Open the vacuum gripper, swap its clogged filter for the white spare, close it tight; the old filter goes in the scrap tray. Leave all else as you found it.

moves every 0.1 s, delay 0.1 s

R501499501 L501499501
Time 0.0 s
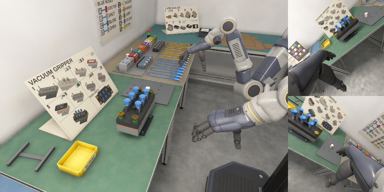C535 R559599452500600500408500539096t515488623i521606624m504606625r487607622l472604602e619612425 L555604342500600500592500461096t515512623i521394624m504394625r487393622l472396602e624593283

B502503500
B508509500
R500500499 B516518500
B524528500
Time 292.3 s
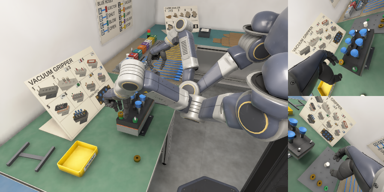C535 R516605466500600500402499519033t515523624i524570625m507570626r490540566l479539560e552611416 L479611383500600499555499416037t515479624i524428625m506428626r490460566l479461560e548605378

L496504519500509500500
L497503514500506500500
L499501506501503501500
hold
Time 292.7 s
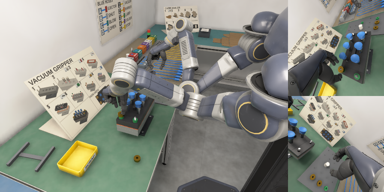C535 R516605466500600500402500519033t515523624i524570625m507570626r490540566l479539560e552611416 L477612390500600499545499411037t515479624i524428625m506428626r490460566l479461560e547603379

hold
hold
hold
L501504499t500499500
L501509499
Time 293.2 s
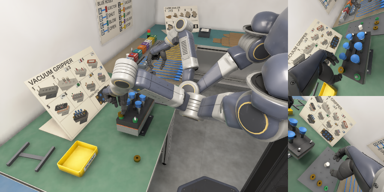C535 R516605466500600500402499519033t515523624i524570625m507570626r490540566l479539560e552611416 L477612390500600500545500411037t515479624i524428625m506428626r490460566l479461560e547603379

L501511499
L500511499
L500511500
L501510499
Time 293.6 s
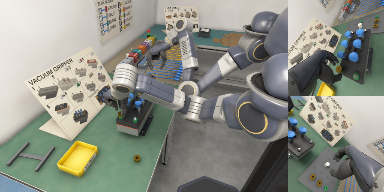C535 R516605466500600500402500519033t515523624i524570625m507570626r490540566l479539560e552611416 L477617390500600500545500411036t515478624i524428625m506428626r490460566l479461560e548606378

L501506499
hold
hold
hold
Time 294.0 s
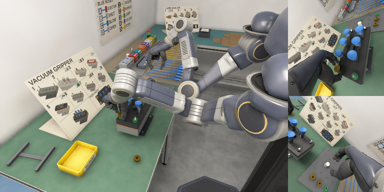C535 R516605466500600500402500519033t515523624i524570625m507570626r490540566l479539560e552611416 L477620390500600500545500411036t515478624i524428625m506428626r490460566l479461560e550607377

Lt500495500i500504500m500506500
hold
Li500504500m500506500
Lt500496500i500504500m500506499
Li500504500m500506500
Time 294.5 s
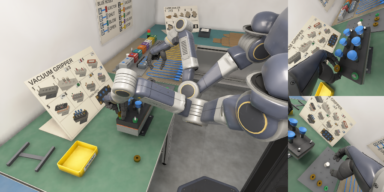C535 R516605466500600500402500519033t515523624i524570625m507570626r490540566l479539560e552611416 L477620390500600500545500411026t515474624i524432625m506434626r490460566l479461560e550607377

Lt500499500i500504500m500505500
Lt500501500i500504500m501500500
Li500504500
L501500499500488500500i500505500m500499499e511499503
L501500499500467499500t501489498i499504499m499507498r500500499
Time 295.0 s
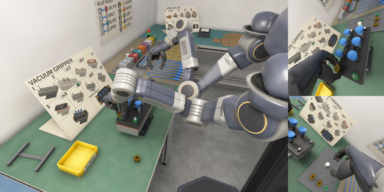C535 R516605466500600500402500519033t515523624i524570625m507570626r490540566l479539560e552611416 L477620390500600500545500411022t515474625i524437625m507436626r490460566l479461560e550607377

L502500499500453500500t503472491i498511496m499515494r500500497l500500498
L501500498499449500500t505460481i497518491m499522489
L500499498499449500500t506456475i496522489m499526486r500500497l501500497e530497504
L500499499499449500500t506457476r500500497
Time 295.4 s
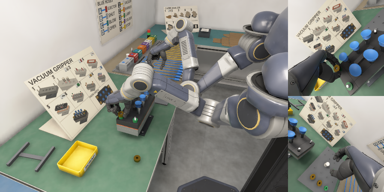C535 R517605466500600500402500520033t515523624i524570625m507570626r490540566l479539560e552611416 L477620390501600500589499454016t515470624i525439625m508437626r490460564l479461558e564609377

L501499499500449501500i496521491l501499497
L501499498500449501500i498523490r500500497
L501499498500461500500t503458477l500500498
L500499498500481500500i493520491r500499497l500500498
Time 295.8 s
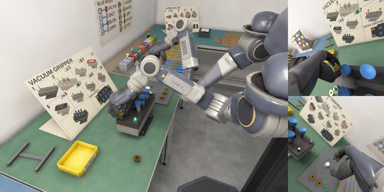C535 R516605466500600500402500519033t515523624i524570625m507570626r490540566l479539560e552611416 L477620391500600500595500530014t517468624i527441624m504437625r490460561l479460555e570605381

Lt501463481i492511495m501524487l500500498
Lt502459477i492512494m501526485r500499497l500499498
Li494515492r500499498
Lt500478491i498509496m501514493r500500499
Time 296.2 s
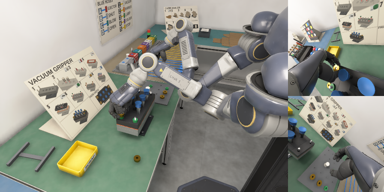C535 R516605466500600500402500520033t515523624i524570625m507570626r490540566l479539560e552611416 L477620391499600500589500545013t518467623i525442624m504437625r490459558l479460552e569603382

Lt500501500i502501500m500501500r500500501l500501501
Lt499502500i501499500m500499500
L501499497t499502500i501498500m500497500r500500501
Lt499502500i500497500m500496500
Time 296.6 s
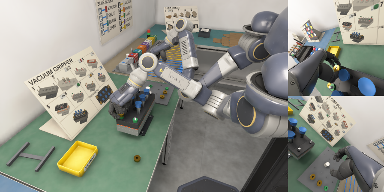C535 R517605466500600500402499519033t515523624i524570625m507570626r490540566l479539560e552611416 L477620391500600500589500545016t519470624i527441624m503437626r490459558l478460552e569603382

Lt498507500i500492500m500492500r500500502l501500502
Lt497509500i498488501m501494500r500502503l501500503
L501500498500500500500t497507501i497489501m502496500r500502503l500501503
Lt498502501i497495501r500502503l500501503
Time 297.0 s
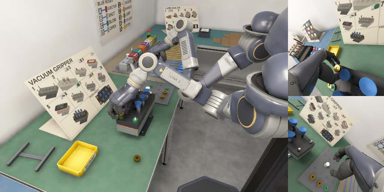C535 R516605466500600500402499519033t515523624i524570625m507570626r490540566l479539560e552611416 L477620390500600500589500545031t517477624i527433624m504429626r490459560l479460554e569603382

Lr500500502
L501500500500512499500i499501500m501500500r500500502
L501500500500533499500r500500502l500500502e505507494
L501500499500546500500r500500502
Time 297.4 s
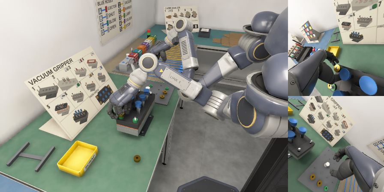C535 R516605466500600500402500519033t515523624i524570625m507570626r490540566l479539560e552611416 L477620390501600500592500539036t515479625i524428625m506428626r490461563l479462557e569604381

L500499498501550501500
L500499498501551500500r500499501l500499501
L500499499500551500500r500499501
L500499499501551500500e464496501
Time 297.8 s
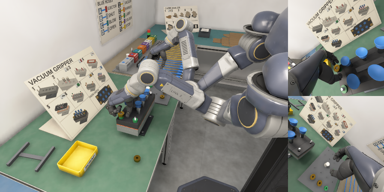C535 R517605466500600500402499519033t515523624i524570625m507570626r490540566l479539560e552611416 L478620390501600499594499466036t515479625i524428625m506428626r490461565l479461559e566608378

L501499499501552500500
L501498499501540500500
L500499498501519500500
hold
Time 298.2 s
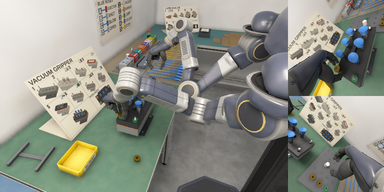C535 R516605466500600500402500520033t515523624i524570625m507570626r490540566l479539560e552611416 L477620390499600499549500413036t515479625i524428625m506428626r490460566l478461560e551607378

hold
hold
Lt500494500i500505500m500506500
hold
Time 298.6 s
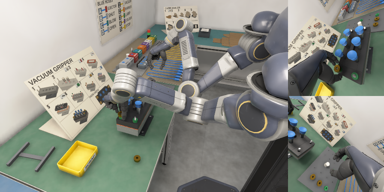C535 R517605466500600500402499519033t515523624i524570625m507570626r490540566l479539560e552611416 L477620390500600500545500411036t515479625i524428625m506428626r490460566l478461560e550606377

Lt500494499i500505500m500506499
Lt500495500i500505500m500506500
Lt499500500i500505500m500505500
Li500505500m500505500
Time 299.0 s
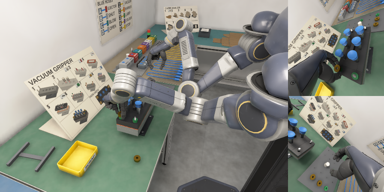C535 R516605466500600500402500519033t515523624i524570625m507570626r490540566l479539560e552611416 L477620390500600500545500411023t515473625i524434625m506436625r490460566l478461560e550606377

Lt500497499i500501500m500502499
Lt501489497i499503499m500504498r500500499l500500499
Lt502481495i499506498m500507497r500500497l501500497
Lt502478493i499509497m499510496
L501499500500488500500r500500497l501499497e510500503
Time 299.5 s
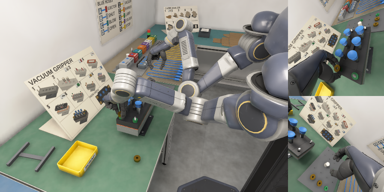C535 R516605466500600500402500519033t515523624i524570625m507570626r490540566l479539560e552611416 L477620390500600500545500411019t515471624i524437625m506437626r490460564l479461558e550606377

L501499500500467500500i498510497m500511496r500500497
L502499500500454500500m500510496r500500497l500500498e538504503
L502500500499450500500r500500497l500500498
L501500500499449500500
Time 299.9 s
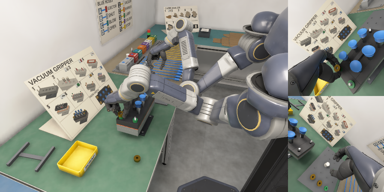C535 R516605466500600500402500519033t515523624i524570625m507570626r490540566l479539560e552611416 L477620390500600500584500445018t514471624i523437625m506438626r490460560l479460555e560608379

L501499500500448500500t503480494r500499497l500499498
L501500500500448500500
L501500500499449500500
L501499500499461501500r499499499l500499498e497485511
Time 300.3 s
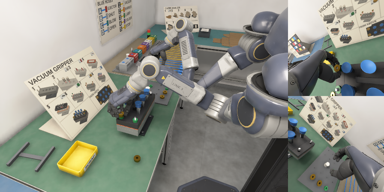C535 R516605466500600500402499519033t515523624i524570625m507570626r490540566l479539560e552611416 L477620390501600501598499520018t515470624i523437625m506438626r490459557l479459552e570606380

L500499500499481501500
hold
Lt504480494r500498499
hold
